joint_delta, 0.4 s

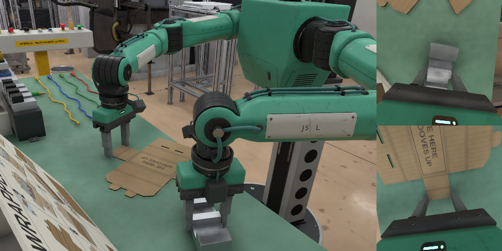R joints 85 -18 -92 37 87 -86 104, 676 186 13, 0 0 -100, 76 65 0, 57. L joints 81 73 -85 94 87 -86 -77, 562 516 20, 0 0 -100, -99 13 0, 56. Torso joints 579. Camera 759 894 416, -34 -84 -43, -93 35 5

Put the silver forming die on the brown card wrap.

R501527501556497498561497 L510500508509504482516490
